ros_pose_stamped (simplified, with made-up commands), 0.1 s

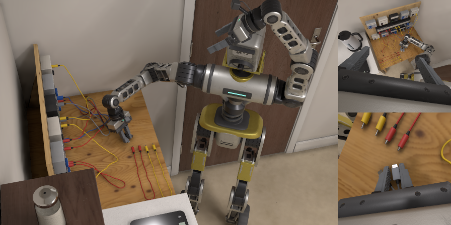R 172 -457 21, 14 38 -91, 94 -34 0, 22. L 273 -103 735, 4 -75 -67, -99 6 -12, 110. Base. Camera 1516 1 1646, -69 -14 -71, -24 97 5
right_pose: {position: {x: 0.1717, y: -0.4574, z: 0.0205}, orientation: {x: -0.802, y: -0.560, z: -0.169, w: 0.120}}
right_gripper: {position: 0.0217}
left_pose: {position: {x: 0.2729, y: -0.1033, z: 0.7347}, orientation: {x: 0.608, y: -0.681, z: 0.318, w: 0.257}}
left_gripper: {position: 0.1100}
base: {forward: 0.0000, left: 0.0000, turn_left: 0.000}

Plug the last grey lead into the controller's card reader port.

right_pose: {position: {x: 0.1699, y: -0.4633, z: 0.0230}, orientation: {x: -0.802, y: -0.560, z: -0.168, w: 0.120}}
left_pose: {position: {x: 0.2730, y: -0.1032, z: 0.7347}, orientation: {x: 0.608, y: -0.681, z: 0.318, w: 0.257}}
